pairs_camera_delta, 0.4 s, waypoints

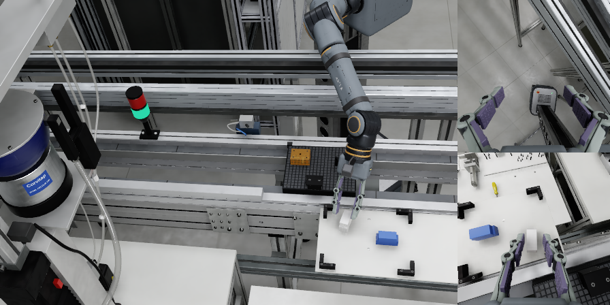R 302 146 1437, -13 95 30, -88 -25 40, 36. L 956 -576 1739, 27 84 47, -74 50 -46, 106. Camera 1261, -15 -65 -75

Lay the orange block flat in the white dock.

R: position x=-26 y=-51 z=+14 rotation rx=+0.8 ry=+8.6 rz=+14.9 grip=+11 | L: position x=+0 y=+0 z=+0 rotation rx=-0.1 ry=+0.0 rz=+0.0
